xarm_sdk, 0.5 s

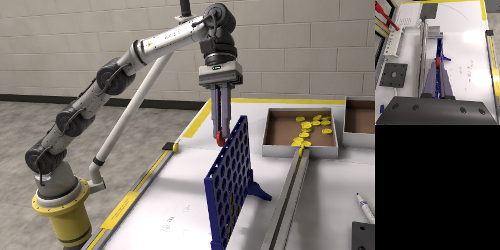R 466 359 277, 53 -34 -78, -70 -70 -17, 6. Camera 1045 93 626, -84 29 -45, 39 91 -14
arm.set_servo_cartesian([466.1, 359.2, 276.6, -167.8, -37.4, -52.4])
arm.set_gripper_position(67)

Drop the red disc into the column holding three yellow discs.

arm.set_servo_cartesian([466.5, 359.0, 273.7, -167.8, -37.4, -52.4])
arm.set_gripper_position(75)
